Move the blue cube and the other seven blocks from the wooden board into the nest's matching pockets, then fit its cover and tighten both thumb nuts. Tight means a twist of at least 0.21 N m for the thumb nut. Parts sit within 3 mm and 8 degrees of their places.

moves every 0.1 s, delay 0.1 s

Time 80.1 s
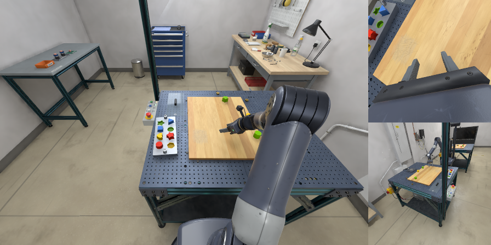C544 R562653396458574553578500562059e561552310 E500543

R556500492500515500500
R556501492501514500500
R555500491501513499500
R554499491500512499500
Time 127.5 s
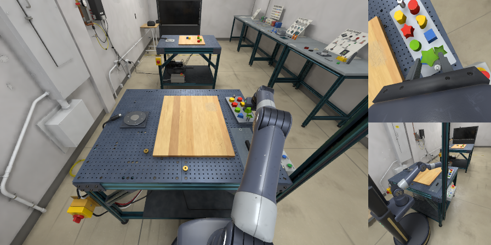C544 R611650440510584553598501481046e570583332 E500543

R515521508
R507519503501502500500
R501510500
hold
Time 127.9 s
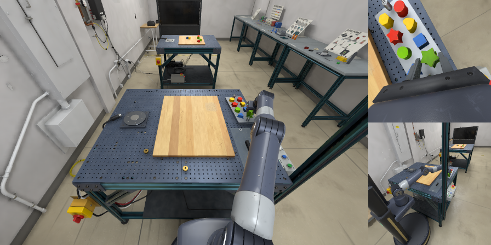C544 R617659443512584553597500477046e574597336 E500543

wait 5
R499499499
hold
hold
hold
R500499498
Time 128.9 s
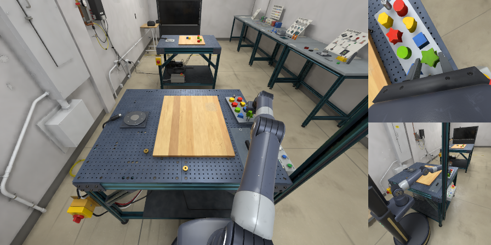C544 R617660443512584553597500477046e574597336 E500543

R501499496
R502500495
R501502497
R500503499
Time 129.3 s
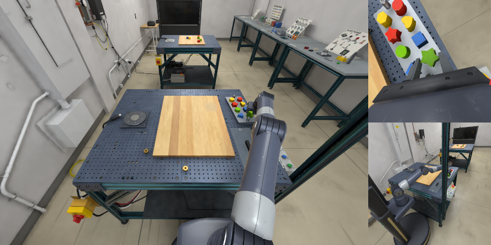C544 R617660442512584554597500477046e574595336 E500543

R499504499
R499504499
R500504499
R500504499
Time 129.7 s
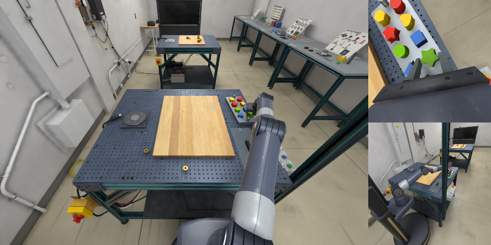C544 R617662442512584553597500477046e574596336 E500543

R500503499
R499503499
R499503499
R500504499
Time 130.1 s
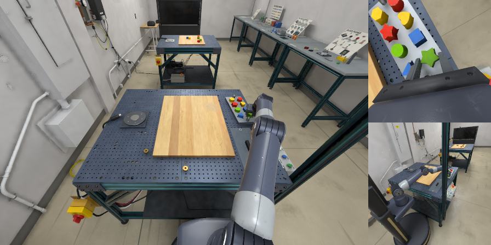C544 R617664442512584554597500477046e575597336 E500543

R500504499
R500502499
hold
hold
R499501499499500500514
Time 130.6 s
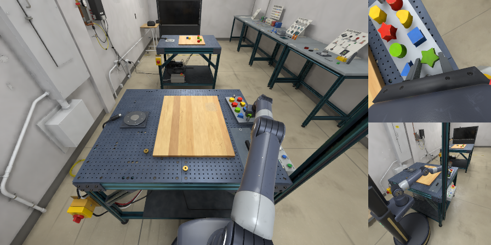C544 R617665442513583554597500477046e575598336 E500543

R499501499499500500509
hold
R500501498500500500500
hold
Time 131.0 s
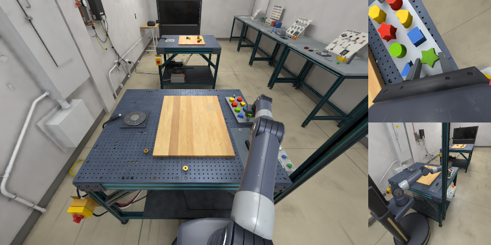C544 R617665442513584553597500477046e575598336 E500543

hold
R500500499
hold
R499494499
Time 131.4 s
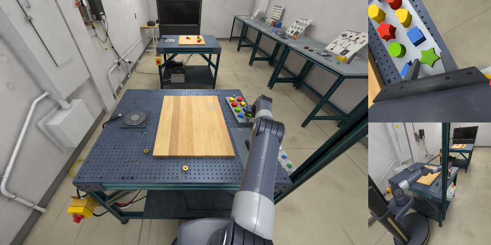C544 R617666442513584553597500477055e575598336 E500543

R499485498
R498477494500500500484
R495474485501499500500
R493476476502499500500
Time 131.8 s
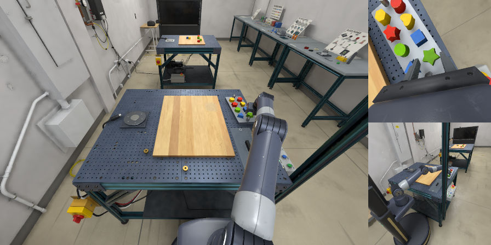C544 R617659440513584553597500477049e574594335 E500543

R491483468503498499500
R488491463503497499500
R487495458504496499500
R486497454504496499500
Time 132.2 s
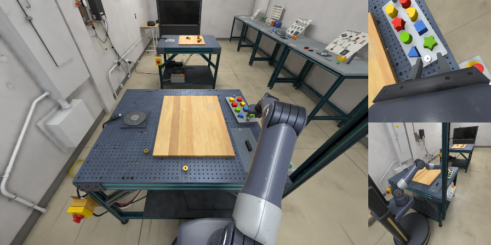C544 R612653426512581558598500481039e571573325 E500543

R485498451505495500500
R485499452505495500500
R487499455505495499500
R486499458505495499500
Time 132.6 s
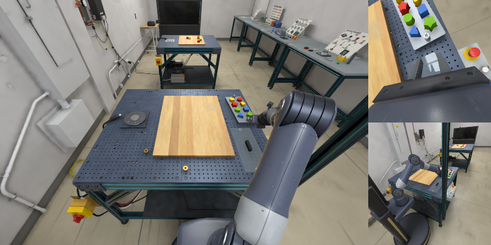C544 R606652405508576565599500488039e568557312 E500543

R487499461505496500500
R487499460505496500500
R487500456505495500500
R486503455504495500500
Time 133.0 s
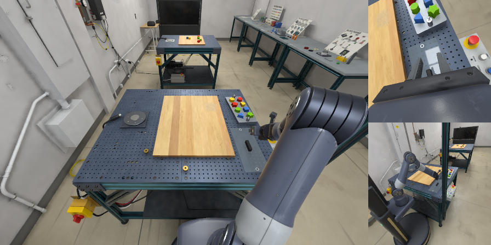C544 R600652387505570571600500494039e567548302 E500543

R487510459504496500500
R490517469503497500500
R495520482502498499500
R497516492
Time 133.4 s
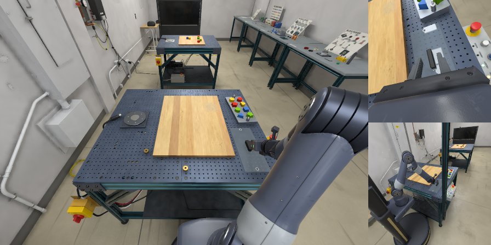C544 R595657372501567575600500499039e568545296 E500543

R499508497
hold
hold
hold
hold
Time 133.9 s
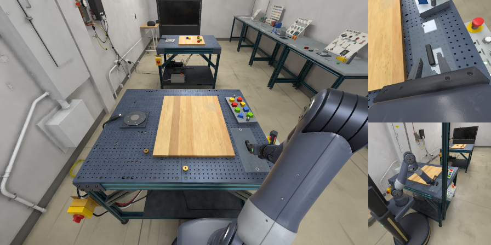C544 R594661370501566575600499499039e570547297 E500543

hold
R500500500
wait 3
R499506504501499501500
R499512510
R499517514
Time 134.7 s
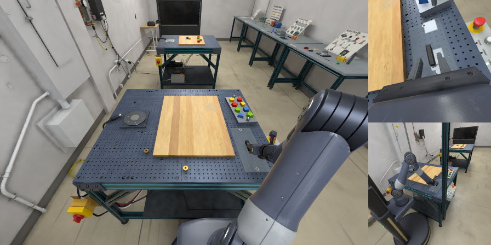C544 R594663372500566575600500500039e571548299 E500543

R498517514501499500500
R498515512
R499511509
R500506504
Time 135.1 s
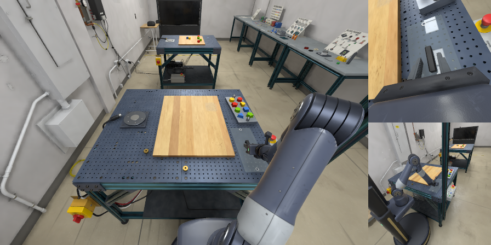C544 R594670378499565576600500501039e574554306 E500543

hold
hold
R500499500500500500461
hold
hold
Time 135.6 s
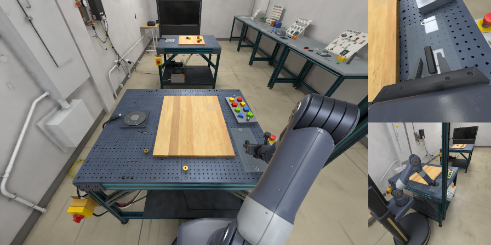C544 R594671378499565576600500501039e574556307 E500543

hold
hold
hold
hold
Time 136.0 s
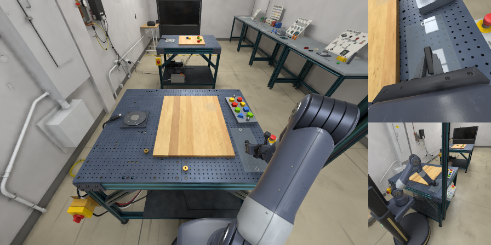C544 R594671379499565576600500501018e574556307 E500543

hold
R499489499
R500477499
R500464500
R499455501500499500500
R491453508
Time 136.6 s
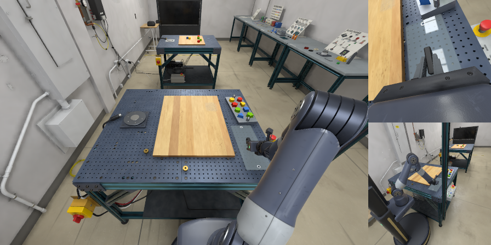C544 R594662378499565576600500501018e570550302 E500543

R482457518501499500500
R472471529501498500500
R465483536500497500500
R462492538
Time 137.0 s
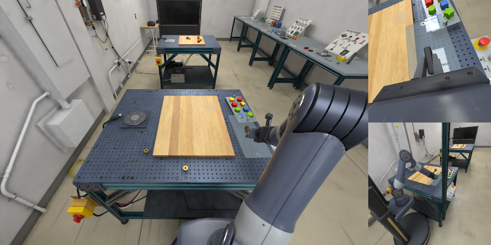C544 R587645386497565576600500503018e560543296 E500543

R460494540501498501500
R461496538501497501500
R461496538501497500500
R461496539500497500500
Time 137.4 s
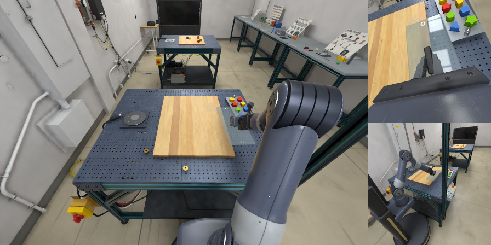C544 R570643403495566575600501507018e553545303 E500543

R461496539500497500500
R462496537501497500500
R462495538
R465495535500498500500
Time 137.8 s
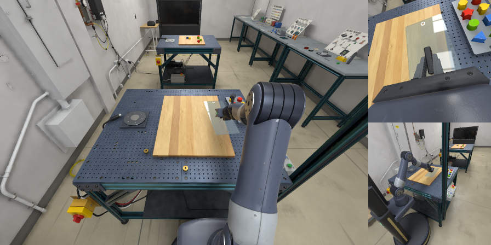C544 R553642421491566575599500511018e547550313 E500543

R469496531
R477497524
R483497517501500501500
R491497508
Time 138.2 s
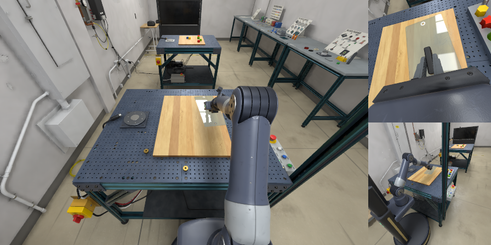C544 R540641435490566575599500513018e541557321 E500543

hold
hold
hold
hold
hold
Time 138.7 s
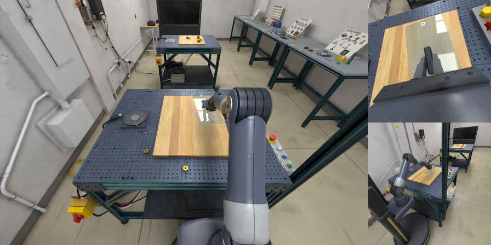C544 R537641437490565575599501513018e540558322 E500543

R501498498
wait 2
R501498499
hold
B500499500
B500493500
B501481499
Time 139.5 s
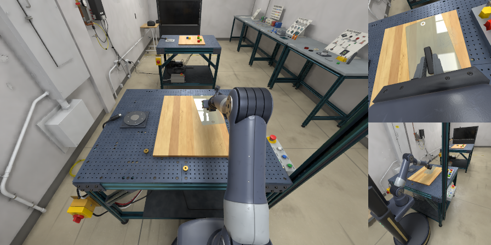C544 R537641437490565575599501513018e540558322 E500543

B502468499
B502457498
B502448498
B502442498
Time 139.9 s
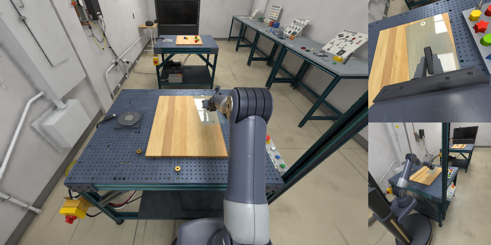C544 R538641437490565575599500513018e541558322 E500543

B503438498
B503440497
B503442497
B502449498
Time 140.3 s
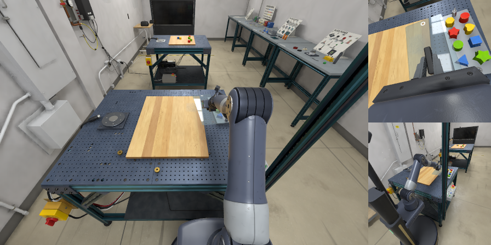C544 R537641437490565575599501513018e540558322 E500543

B501459499
B501471499
B501484499
hold
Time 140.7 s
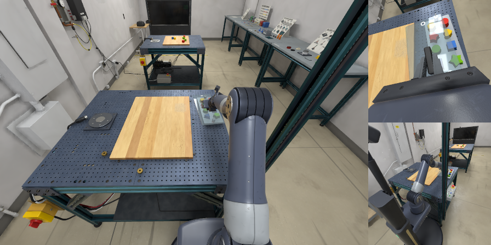C544 R537641437489565575599501513018e539558322 E500543

hold
hold
hold
hold
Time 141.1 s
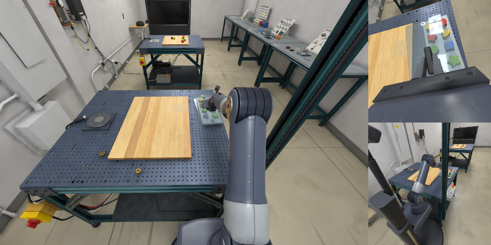C544 R537641437490565575599500513018e540558322 E500543

R502502506
R505506515
R507510523500501500500
R509511528
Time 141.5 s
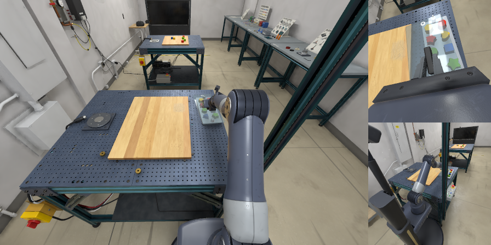C544 R539643442490566575599501513018e541561325 E500543

R510514535501502500500
R511515537501502500500
R510513533501502500500
R509510528
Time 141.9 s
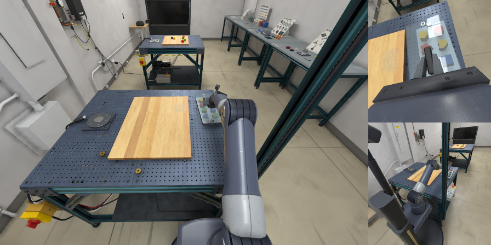C544 R543650457492566575599500510018e542575335 E500543

R505507519
R503504513
R502501506
R501499501
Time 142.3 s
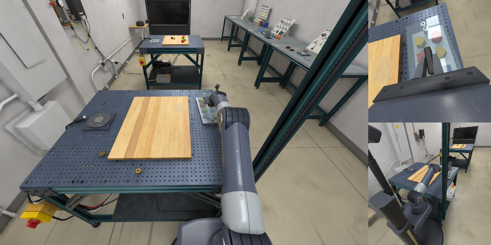C544 R545653466492565575600500510018e543588341 E500543

hold
hold
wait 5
R500499499
R499501499501501499500
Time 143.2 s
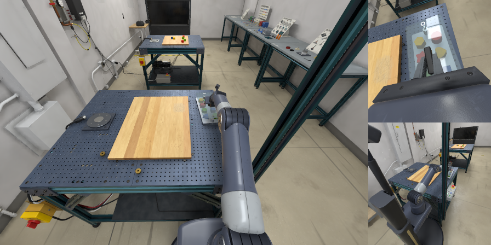C544 R545653466492565575600500510018e543589342 E500543

R499503499
R500503499
R501503499
R501503499
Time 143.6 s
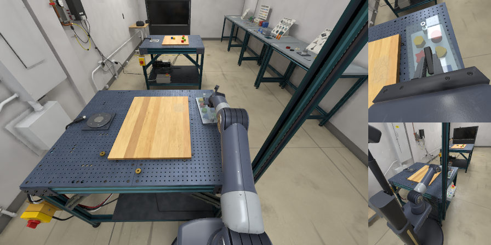C544 R545655466494565576600499509018e543590342 E500543

R501504499
R500504499
R500504499
R500503499
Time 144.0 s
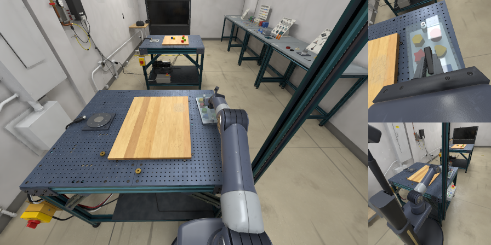C544 R545657466494565576600499509018e543591342 E500543

R500502499
hold
hold
R501500499500500500514
R501500499500500500513
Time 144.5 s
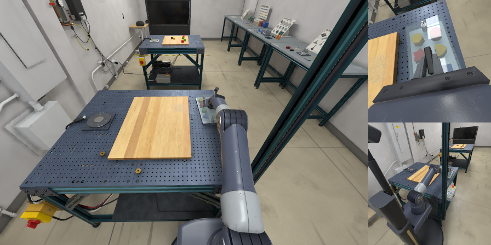C544 R545658466494565576600499509018e543592343 E500543

hold
hold
R500494499
R499484498
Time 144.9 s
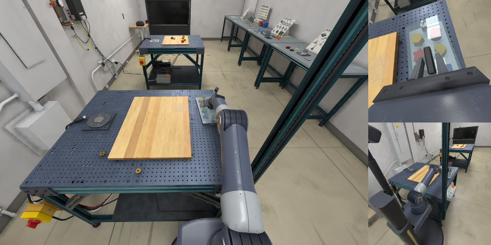C544 R545659466494565576600499509031e543592343 E500543

R494476492499497500519
R485474482498492500500
R475477472496486499500
R467486463494480498500
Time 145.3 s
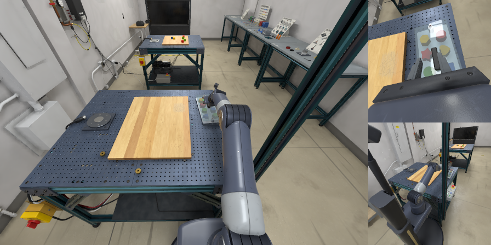C544 R540649461488566574599499517045e543584339 E500543

R463494458492475497500
R463500455489472496500
R463502453487469493500
R463502453487466491500
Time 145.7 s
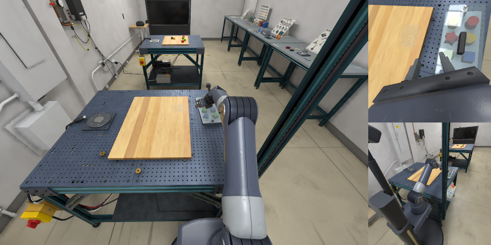C544 R524647443467577555585499553050e541572333 E500543

R464502452487464488500
R466503451487462484500
R468502452489461481500
R469501453491459480500
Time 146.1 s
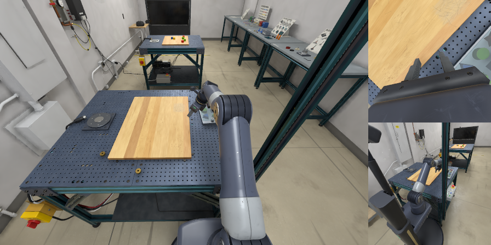C544 R509648422464591519544498590050e535569331 E500543

R471501455495459479500
R471501455498457479500
R471500457501458483500
R470499459503458487500
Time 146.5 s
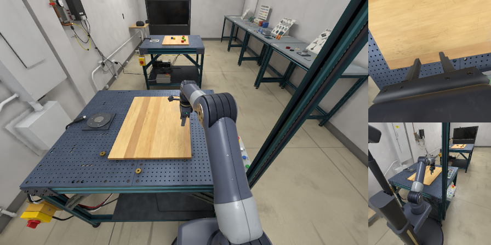C544 R496649403490599499482499598050e522566327 E500543

R468499459503457492500
R466499458502456496500
R467499458500456499500
R467499459499457500500
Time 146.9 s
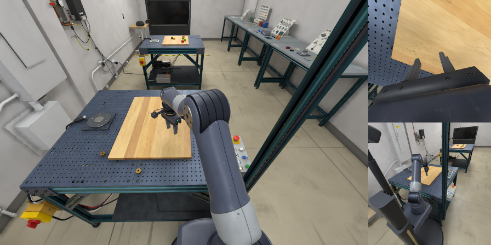C544 R481649386501600500426500567050e512557316 E500543

R466499459500459501500
R465499458500459501500
R467498459499461500500
R467498459499463500500
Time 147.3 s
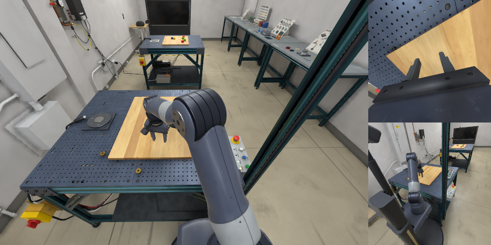C544 R466649368501600500401501510050e507552307 E500543

R467499458500465501500
R466499458500466501500
R467502460500468500500
R467507460500470500500
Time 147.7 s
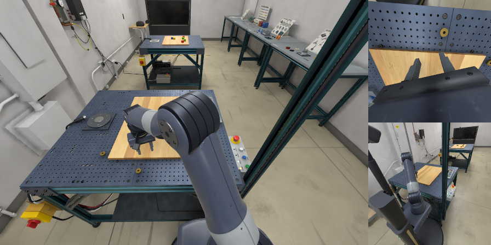C544 R451649350501600500409501458050e501549298 E500543

R474516467499475500500
R482527476499479500500
R491530488500484501500
R497527495500489501500
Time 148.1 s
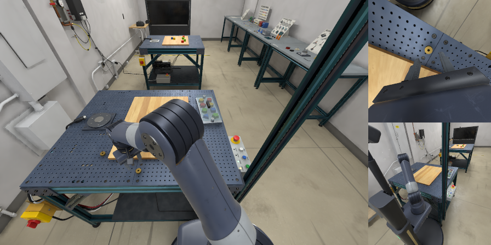C544 R440658338501600500430501428050e494550294 E500543

R501517499500494501500
R501506500
hold
R501499500500500500500
